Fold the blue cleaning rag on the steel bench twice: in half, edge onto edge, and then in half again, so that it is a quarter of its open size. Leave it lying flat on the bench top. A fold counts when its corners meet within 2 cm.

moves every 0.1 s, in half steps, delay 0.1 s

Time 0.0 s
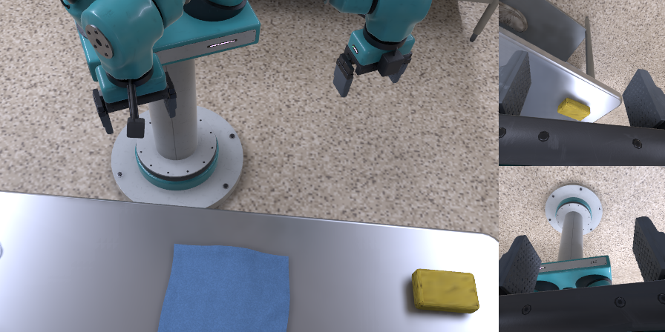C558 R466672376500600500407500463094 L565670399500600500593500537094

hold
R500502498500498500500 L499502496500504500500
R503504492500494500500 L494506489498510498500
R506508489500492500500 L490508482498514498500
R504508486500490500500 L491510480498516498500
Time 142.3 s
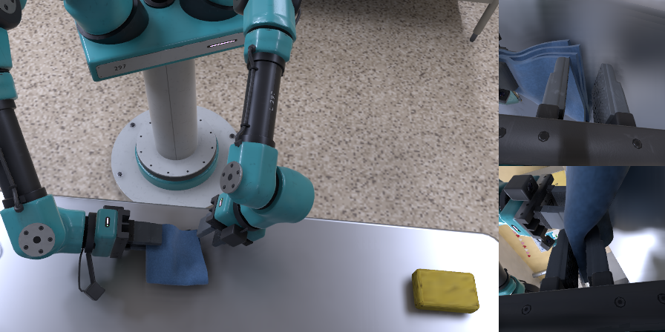C558 R475713339596528507472596498012 L496719345439579499578560481026

L488502500509476509500
L490502501507478509500
L490504501507480509500
L490504501507482507500
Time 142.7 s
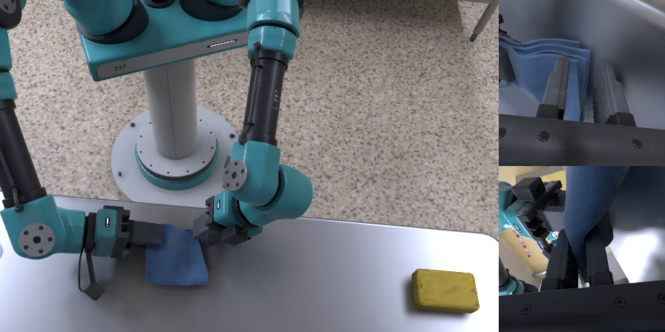C558 R475713339596528507472596498012 L493719345434574492575566498026

L490504501507484507500
L492502501505486507500
L492504501505486507500
hold
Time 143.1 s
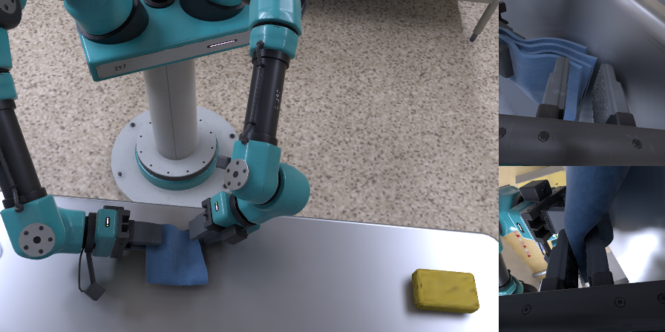C558 R475713339596528507472596498012 L491720345431571488571570510026

hold
hold
R500504500500500502500 L498498500
R498506498499500506500 L498496502
R496506497499500508500 L498494502
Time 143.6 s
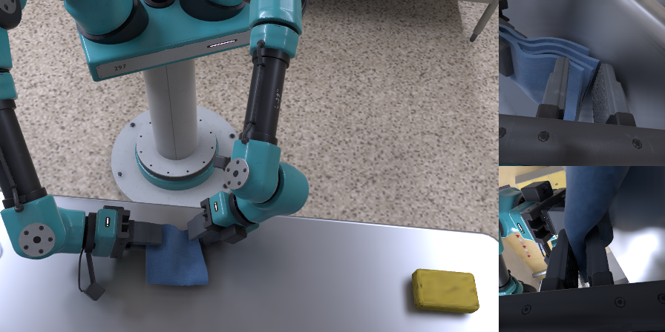C558 R475713339596528507472596498012 L491720345431571487570571512026

R496504499499500508500 L498494500
R498506502501500510500
R498506502500500512500 L498500500
R498508500498500512500
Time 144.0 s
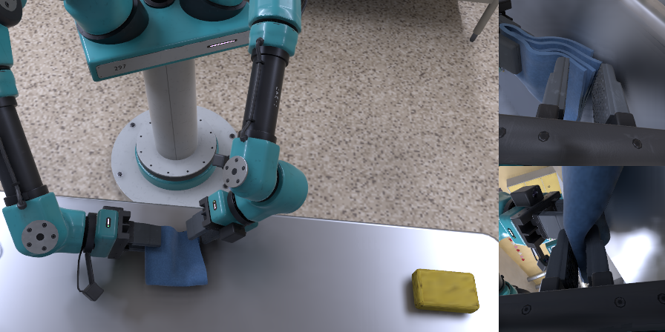C558 R474714339594534507466594498012 L490719345431571487570571512026

R498508500498500514500
R498508500498500514500
R496508499498500514500
R496510499500500516500
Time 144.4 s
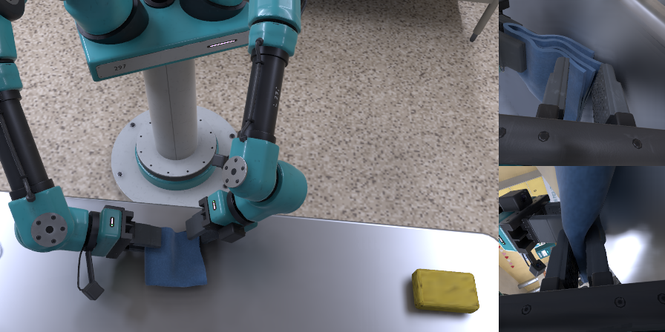C558 R474716339590543507457590497012 L490719345431571487570571512026

R496508499500500516500
R496508499498500514500
R498508500498500514500
R498508498500500514500
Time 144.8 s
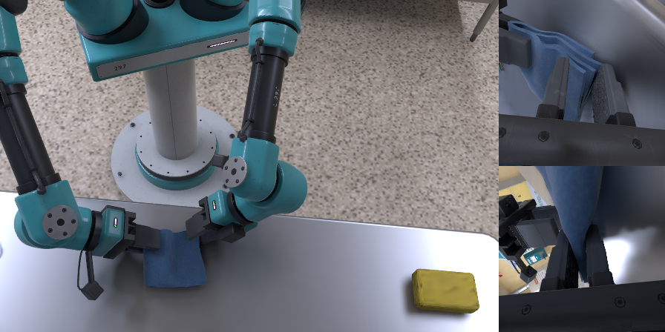C558 R473718339585552507448585496012 L490719345431571487570571512026

R498508500500500514500
R498508500498500512500
R500506500499500510500
R500506500499500508500
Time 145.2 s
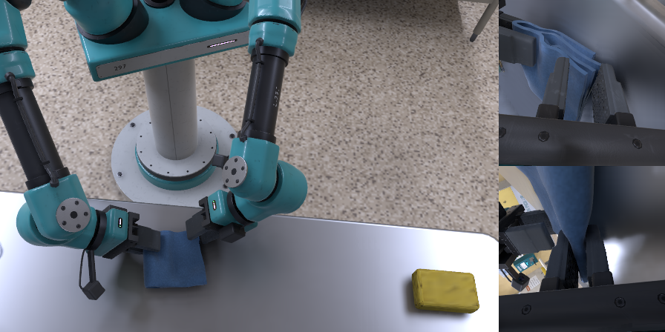C558 R473719339580560506440580495012 L490719345431571487570571512026

R500504500499500508500
hold
hold
hold
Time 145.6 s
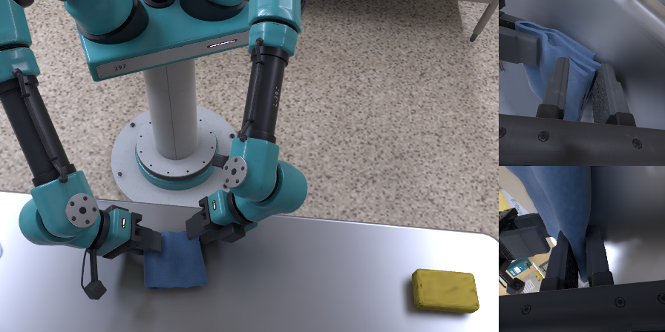C558 R473720339577564506436577495012 L490719345431571487570571512026

L500500498503500494500
L498502498504500488500
L496504499502500484500
L498504500503500482500
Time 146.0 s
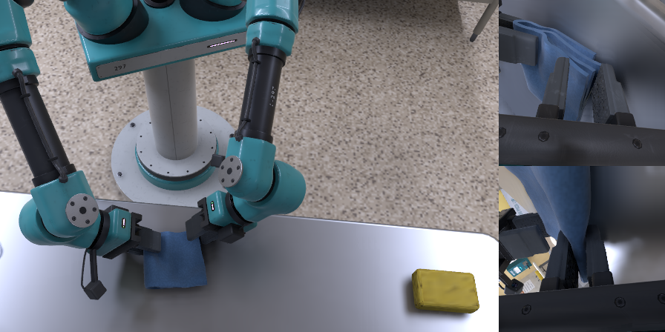C558 R472720339577564506436577495012 L490719345433574488572568513026

L498504500503498478500
L496504501505498477500
L496502501505500477500
L498504500503500476500
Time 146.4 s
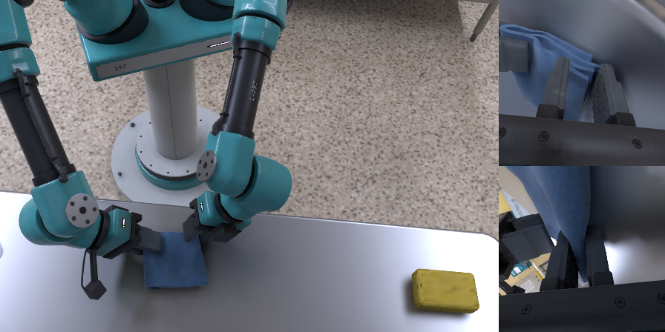C558 R472720339577564506436577495012 L489720345445583490582555516026

L496504499504500474500
L498504502505500477500
L498504502505500479500
L498504500503500480500
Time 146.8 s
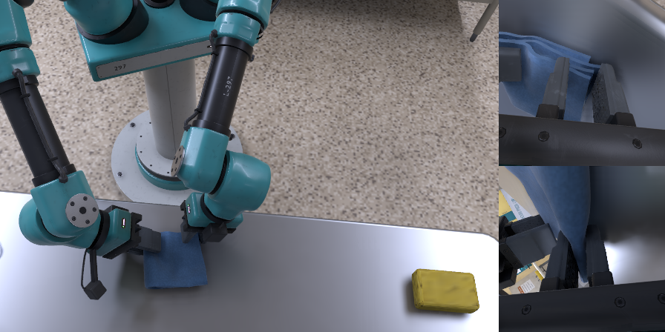C558 R472720339577564506436577495012 L489721345461592493590540517026

L498504500503500482500
L500502500502500486500
L500502500501500492500
hold
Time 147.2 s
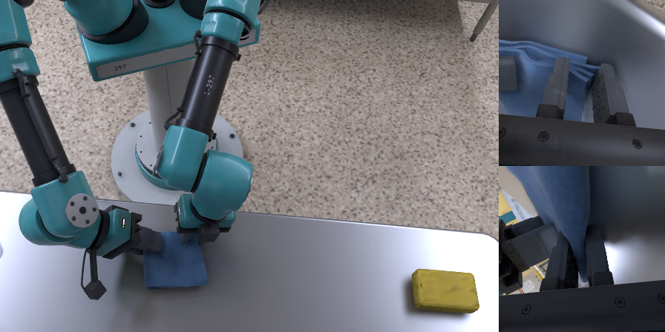C558 R472720339577564506436577495012 L489722345473596495595527518026

hold
hold
R504496503500500500522
R508492503
R508490501
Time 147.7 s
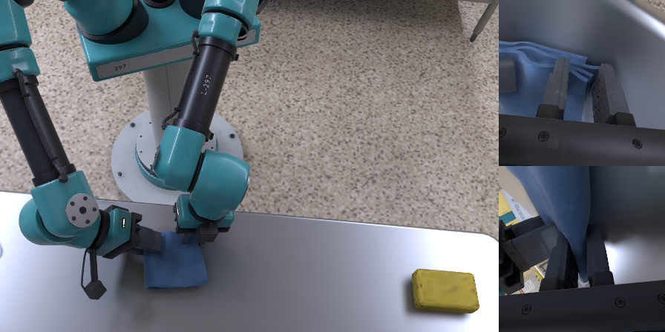C558 R473720339577564506436577495018 L489722345474597495595526518026

R508490499
hold
hold
R494498499
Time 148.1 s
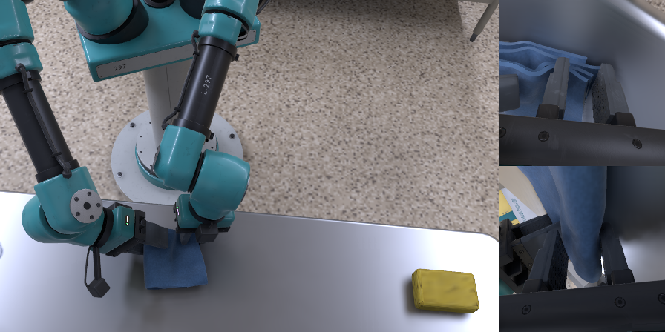C558 R474718339576564506436577495034 L489722345474596495595526518026

R488496500
R484496498
R482496495
R480494495
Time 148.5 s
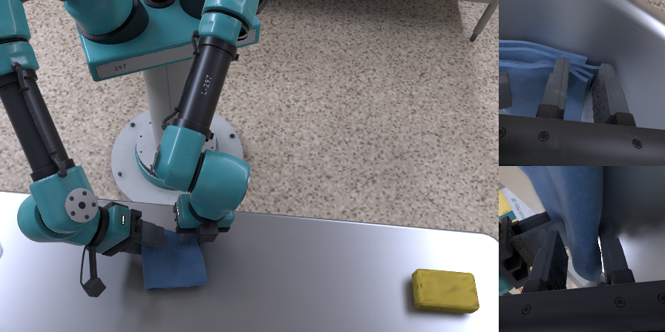C558 R472718339577564506436577495034 L489722345474596495595526518026

R478494497
R476496497
R476496499
R480494499
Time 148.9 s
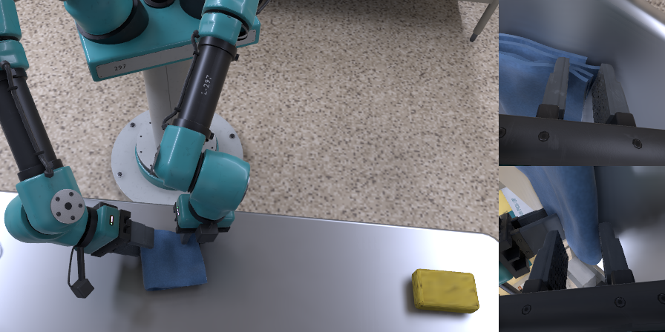C558 R468717338577564506436577495034 L489722345474596495595526518026

R482494499
R484496500
R486498498
R492498499
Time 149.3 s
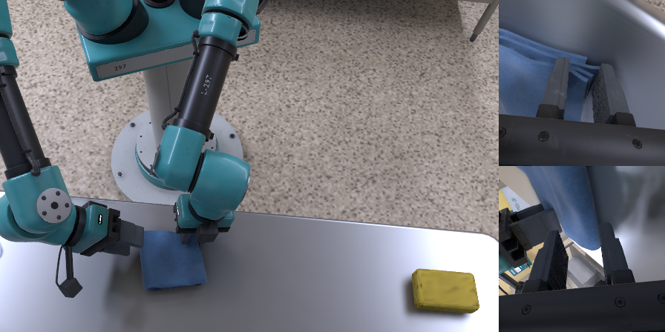C558 R463715338577564506436577495034 L489722345474596495595526518026

hold
hold
hold
R500500500 L500500500500500500507
hold
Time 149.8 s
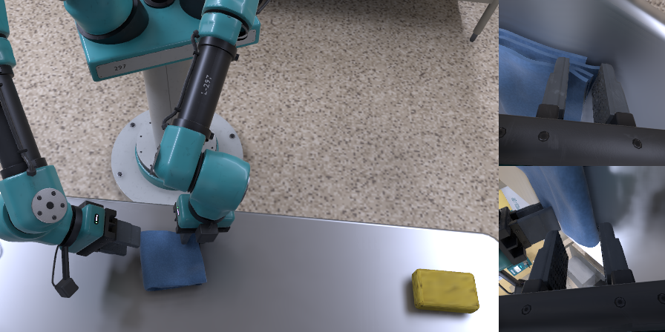C558 R462715338577564506436577495034 L489722345474596495595526518026

hold
hold
L500498500
L500496500
L500490500
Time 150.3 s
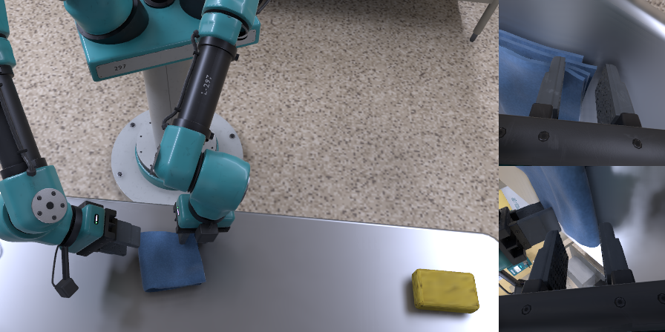C558 R462715338577564506436577495034 L489722345474596495595526518033

L502486500
L504482501500500500509
L506478501
L506474501500500500518
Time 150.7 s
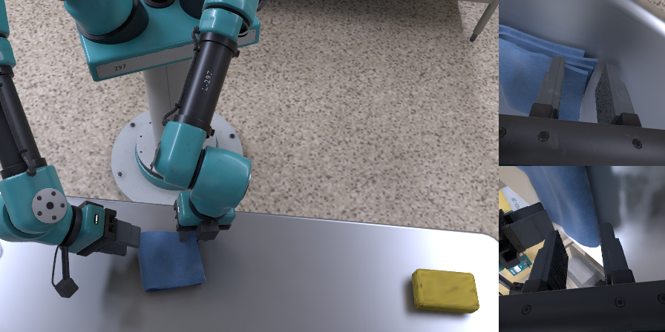C558 R462715338577564506436577495034 L489719345474596495595526518034

L508474501
L508474501500500498509
L508474501
L506478501500500500504
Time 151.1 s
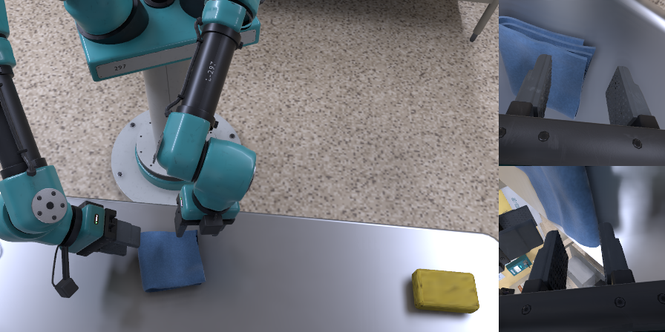C558 R462715338577564506436577495034 L491713345475597495595526518060

L506484501
L502490500
L500494500
hold
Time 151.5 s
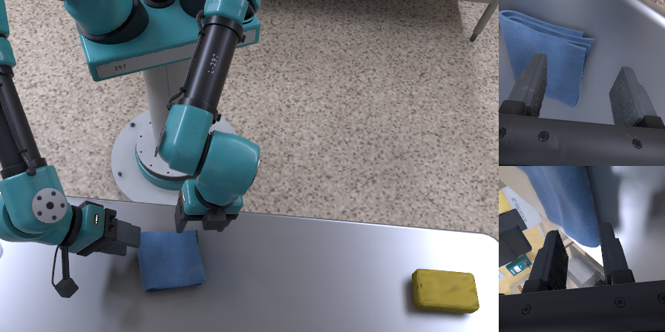C558 R462715338577564506436577495034 L492709345475597495595526518064

hold
hold
R493492507500500500540 L511492506500500500530
R486482514500500500540 L523484511
R481472519500500500540 L530476514
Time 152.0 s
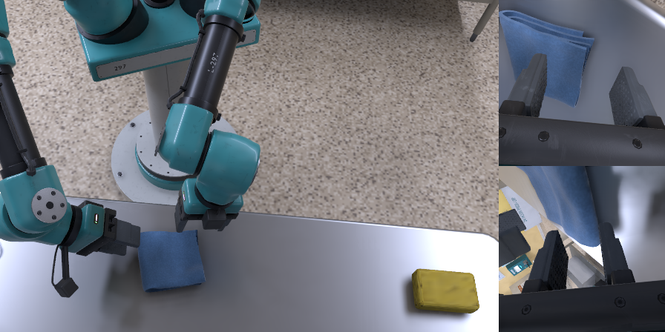C558 R462715338577564506436577495038 L492709346475597495595526518066

R478470523500500500540 L532474515
R476464527500500500539 L536470517
R474464529 L540468520
R473460530 L541466522
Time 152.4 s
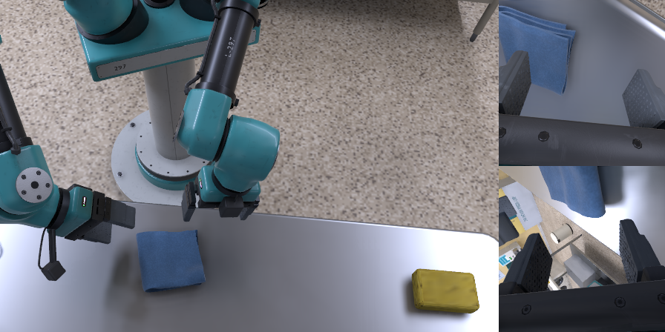C558 R457708343577564506436577495074 L500703349475597495595526518094

R471456532 L545466525
R469454534 L547464523
R469454534 L548466519
R469456534 L546464519
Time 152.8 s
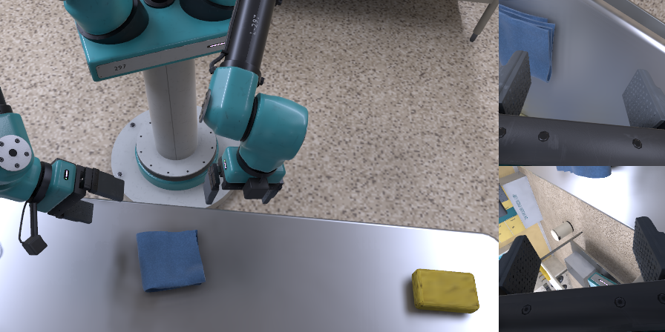C558 R451699350577564506436577495094 L509696354475597495595526518094

R471458532 L545464521
R471462530 L541466522
R473464530 L542468520
R476466527 L536472517
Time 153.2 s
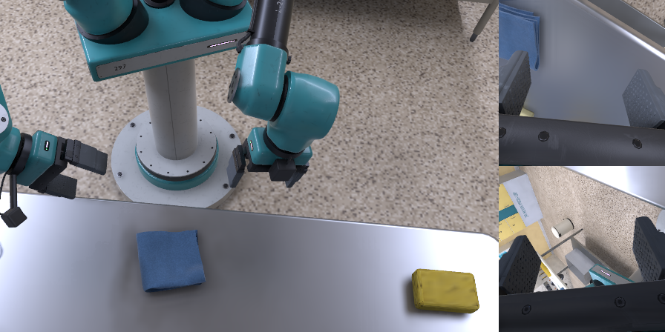C558 R445690358577564506436577495094 L519688358475597495595526518094

R478468525 L532474515
R479470521 L529476512
R484476516 L523480511
R491486509 L513488508
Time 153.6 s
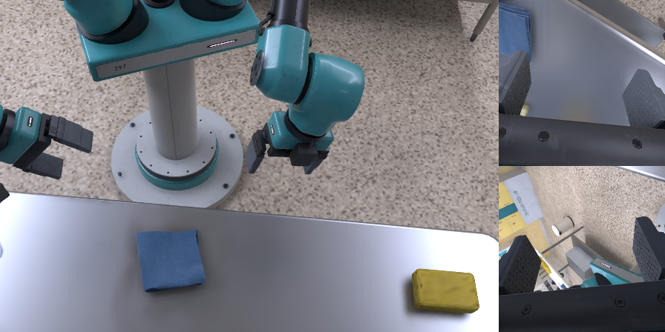C558 R440683363577564506436577495094 L526682362475597495595526518094

hold
hold
R500500500
hold
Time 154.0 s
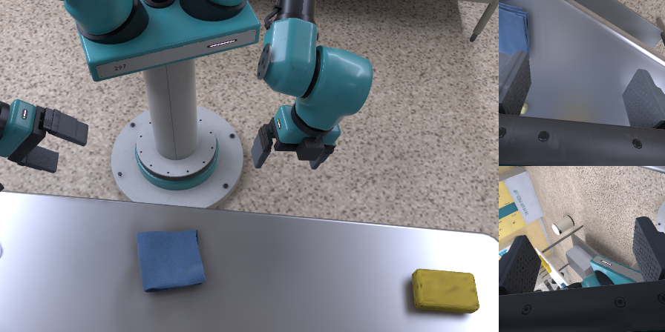C558 R438681364577564506436577495094 L528681363475597495595526518094

hold
hold
hold
hold
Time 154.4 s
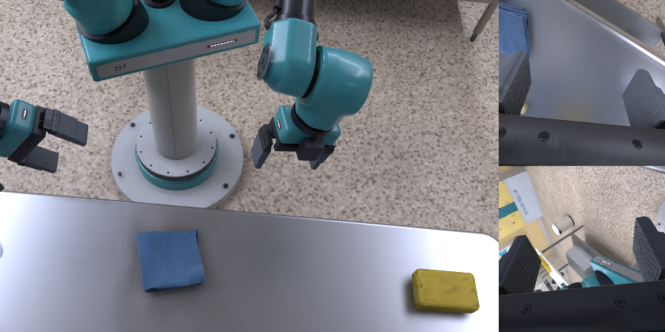C558 R438681364577564506436577495094 L528681363475597495595526518094

hold
hold
hold
hold
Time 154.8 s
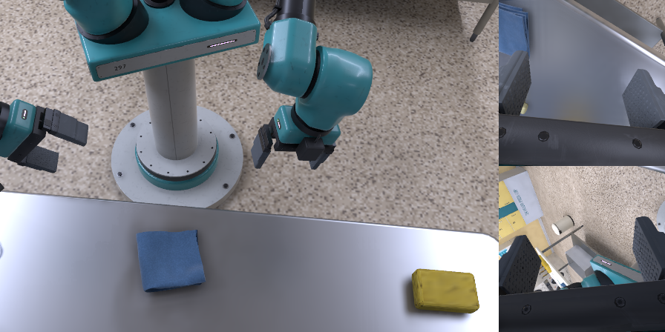C558 R438681364577564506436577495094 L528681363475597495595526518094

done
